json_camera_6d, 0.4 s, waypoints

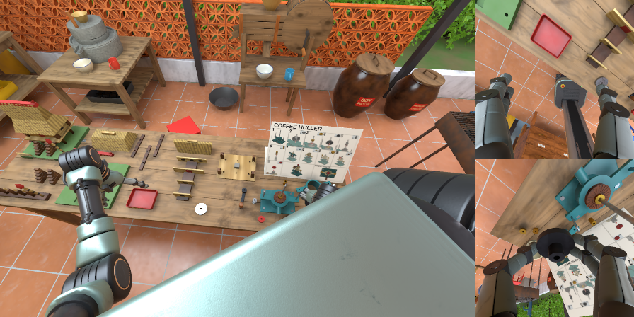R 301 176 746, 20 26 94, -68 -65 33, 48, tips 0 -33 145, 12 33 146, -12 32 146. L -429 132 709, 0 54 84, 90 -37 24, 126, tips 0 75 145, 12 -74 147, -12 -74 147. Base. Head -26 57. Camera 1680, 0 -54 -84
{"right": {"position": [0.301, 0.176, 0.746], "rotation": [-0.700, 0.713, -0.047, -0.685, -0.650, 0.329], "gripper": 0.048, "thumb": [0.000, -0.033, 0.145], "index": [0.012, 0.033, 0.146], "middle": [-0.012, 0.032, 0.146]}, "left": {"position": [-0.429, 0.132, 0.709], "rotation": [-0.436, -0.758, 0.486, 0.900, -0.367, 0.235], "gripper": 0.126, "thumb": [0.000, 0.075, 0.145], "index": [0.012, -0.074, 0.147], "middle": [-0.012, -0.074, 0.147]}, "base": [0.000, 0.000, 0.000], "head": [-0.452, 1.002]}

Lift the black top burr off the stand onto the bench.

{"right": {"position": [0.342, 0.263, 0.826], "rotation": [-0.665, 0.744, -0.070, -0.723, -0.617, 0.309], "gripper": 0.034, "thumb": [0.000, -0.001, 0.133], "index": [0.012, 0.006, 0.138], "middle": [-0.012, 0.007, 0.139]}, "left": {"position": [-0.430, 0.133, 0.709], "rotation": [-0.436, -0.758, 0.485, 0.900, -0.367, 0.235], "gripper": 0.126, "thumb": [0.000, 0.075, 0.145], "index": [0.012, -0.074, 0.147], "middle": [-0.012, -0.074, 0.147]}, "base": [0.000, 0.000, 0.000], "head": [-0.451, 1.002]}
